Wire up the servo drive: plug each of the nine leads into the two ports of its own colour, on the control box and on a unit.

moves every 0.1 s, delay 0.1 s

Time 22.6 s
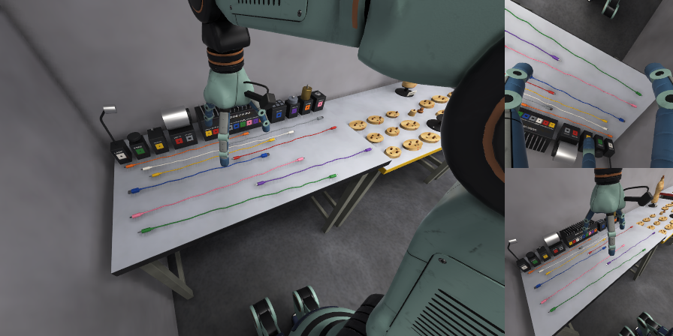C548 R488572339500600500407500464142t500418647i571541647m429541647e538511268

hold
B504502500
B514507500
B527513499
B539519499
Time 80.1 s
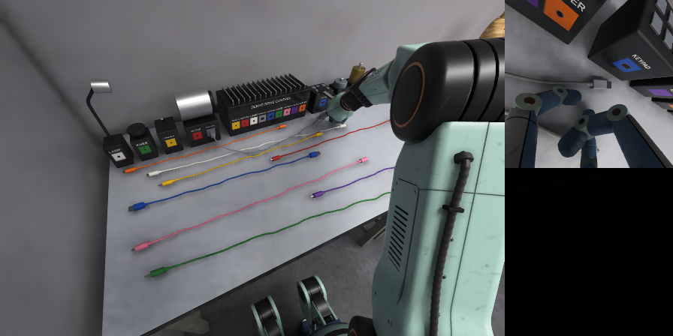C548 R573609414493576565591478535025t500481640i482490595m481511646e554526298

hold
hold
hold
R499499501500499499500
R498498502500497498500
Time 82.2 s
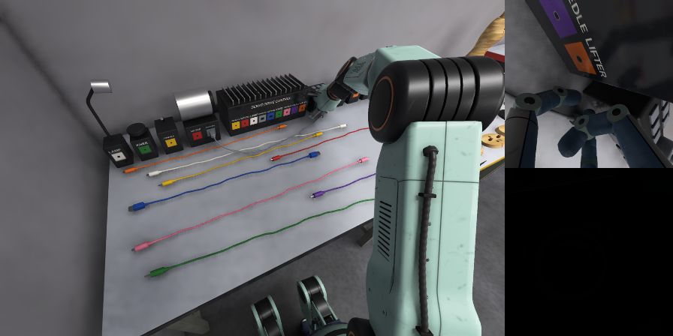C548 R563609426489578561557455568025t500481640i482490595m482511646e554533306

R502504502
R503506502
R503506501
R502504500
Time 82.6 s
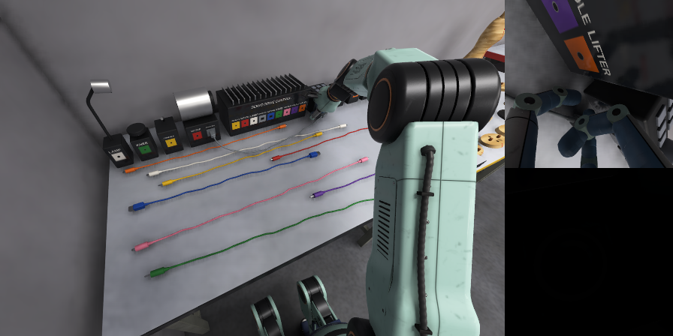C548 R564611426489578561557455568025t500481640i482490595m482511646e554534307

R502502498m501500499
R503501496
R504500494m499500500
R505500493
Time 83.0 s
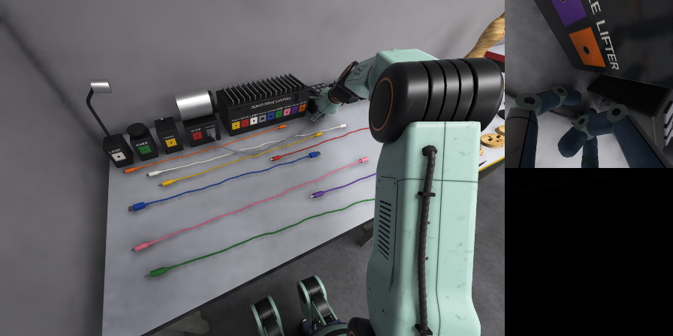C548 R566611425489578561557455568024t500481640i482490595m484512645e554534307

R505500492
R505501490
R505501490
R505501491
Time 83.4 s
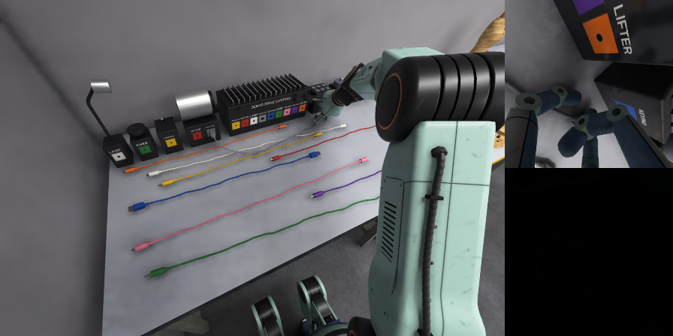C548 R568611421489578561557454568024t500481640i482490595m484513645e555532304

R506501491499500500500
R506501491
R506501490
R505500491
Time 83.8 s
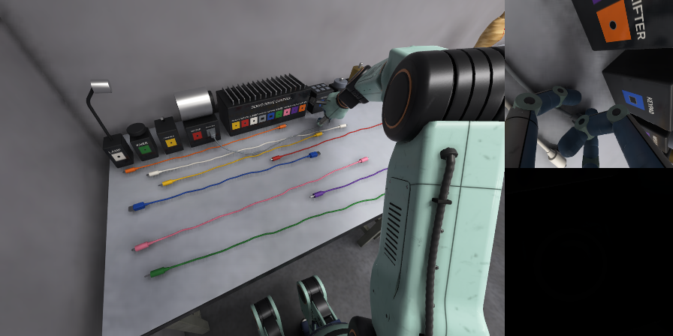C548 R570611417489579561557455568024t500481640i482490595m485513645e555530302

R504500492
R504500494
R503500496
hold
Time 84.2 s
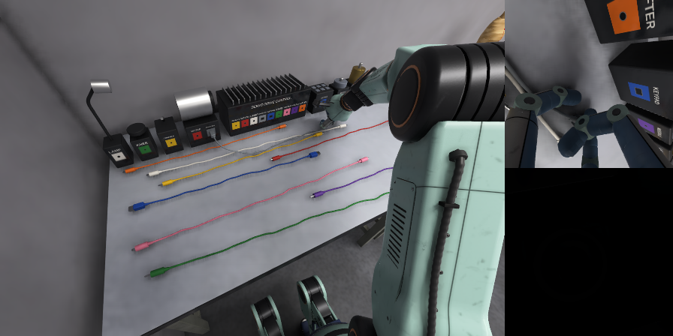C548 R572611414489579561557455568024t500481640i482490595m484512645e555528300

hold
hold
hold
hold
R500497501500502501500
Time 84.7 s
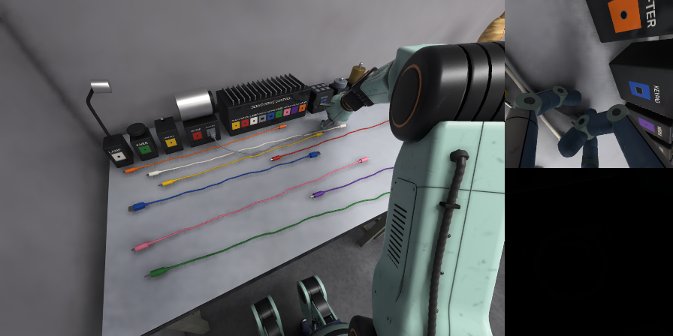C548 R572611414489579561557455568024t500481640i482490595m484512645e555528299

R500494502500504501500
R499490502499507502500
R499488502499510503500
R500490502499513502500
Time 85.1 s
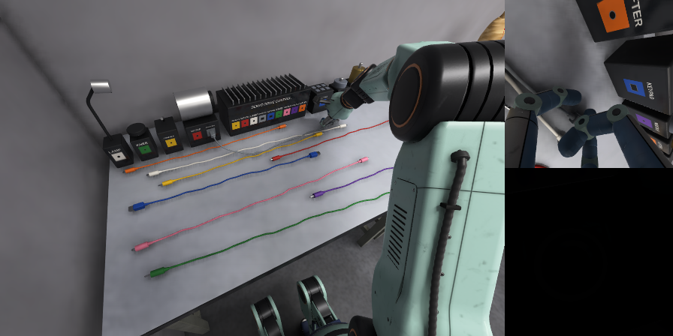C548 R572609414492579561562457565024t500481640i482490595m483512645e555527299

R501493502499516501500
R502495502500517500500
R504496501500517500500
R505497501500517501500
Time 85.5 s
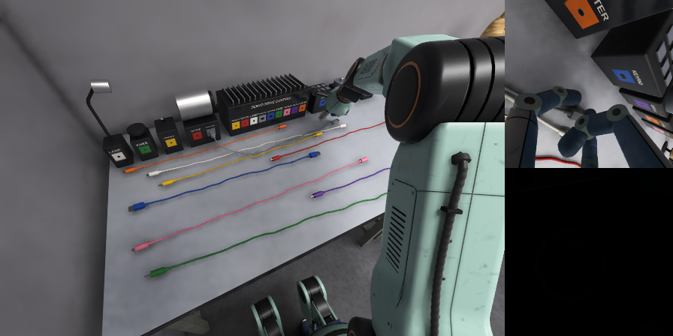C548 R573605415504579561576458550025t500481640i482490595m483512646e552526298

R506498502500518501500
R506498503500518500500
R506498503500518500500
R506498502500518501500
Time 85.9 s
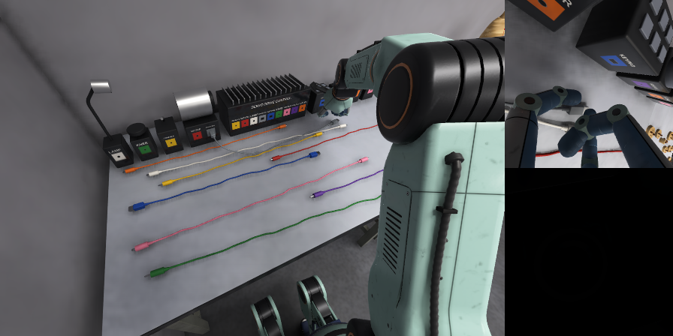C548 R576604416519580558587459528025t500481640i482490595m483512646e550527299

R505498502501517501500
R504499501500517500500
R503500501500518500500
R502500501500518500500
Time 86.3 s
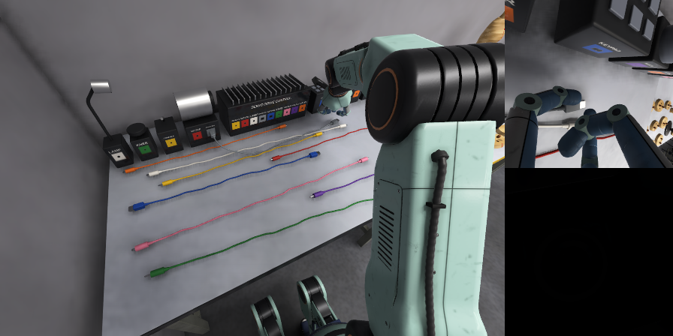C548 R578604416532580551592460505025t500481640i482490595m483512646e549529302

R501501501500518500500
R500501501500517500500
R500501502500517499500
R499501501500517499500
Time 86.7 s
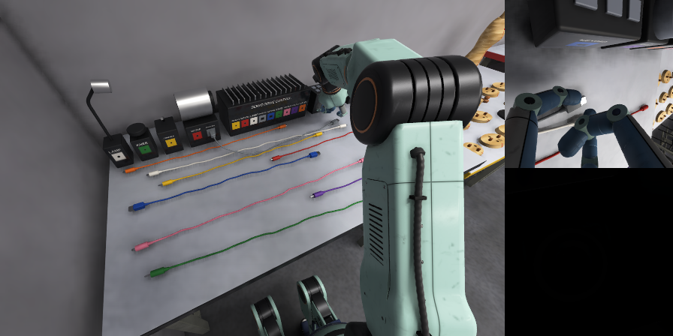C548 R579604417544580541590461480025t500481640i482490595m483512646e547534307

R499502501500516499500
R499502501499514499500
R499502501499511500500
R500502501500507500500
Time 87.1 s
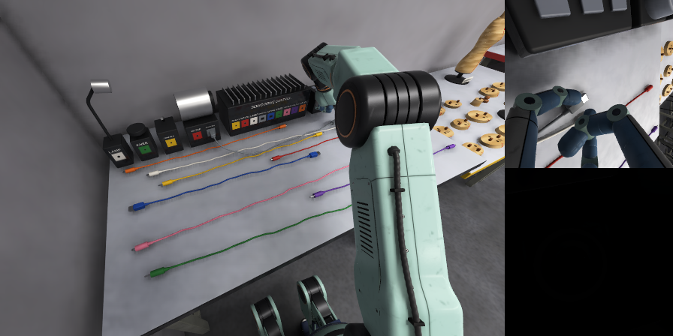C548 R579604417553580529582459460025t500481640i482490595m483512646e546541313

R500501500500504500500
R500500500500502500500
hold
hold
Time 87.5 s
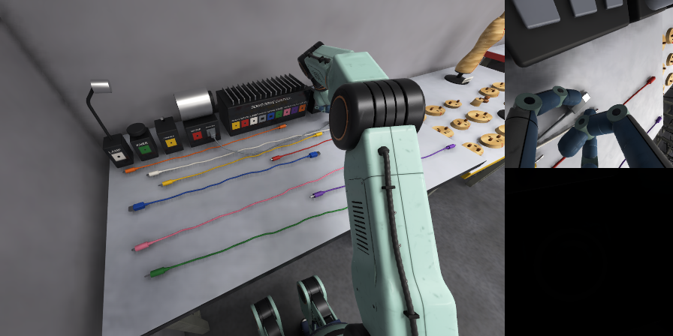C548 R579605417555580524579460454025t500481640i482490595m483512646e545544315

hold
R500501499
R500502497500501499500
R501503495500503499500
R501505494499504500500
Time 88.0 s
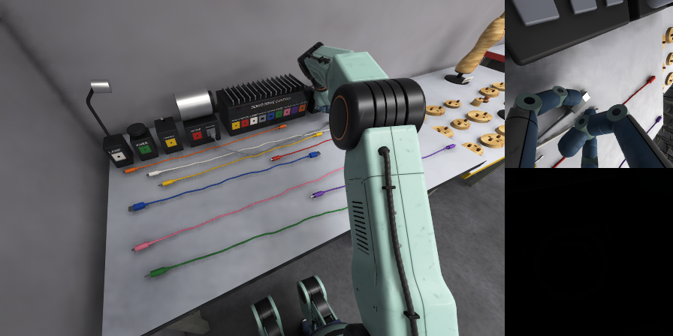C548 R579605416556579524578459453025t500481640i482490595m483512646e545544315

R501507492499505500500
R501509491499506499500
R500510493499506499500
R500511496500505500500
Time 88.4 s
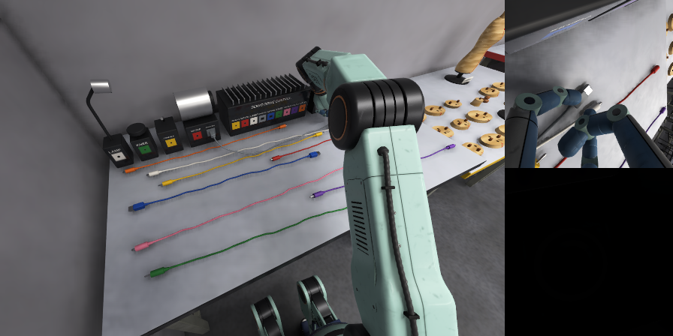C548 R580608413558579519574458448025t500481640i482490595m483512646e545544315

R500510499500503500500
R501508500
R500506500
R500503500
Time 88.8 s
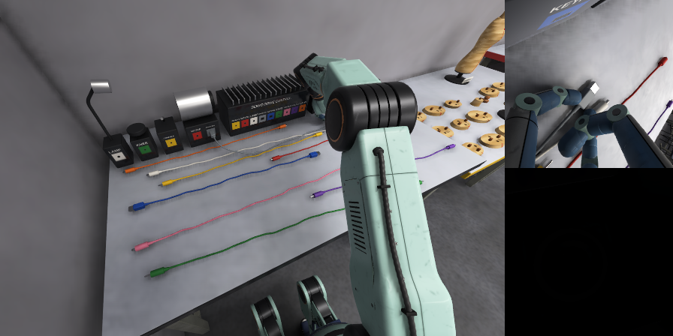C548 R580612412559579516571458444025t500481640i482490595m483512646e545546316

Rt500501499
Rt500502496
Rt500500496
Rt500501498
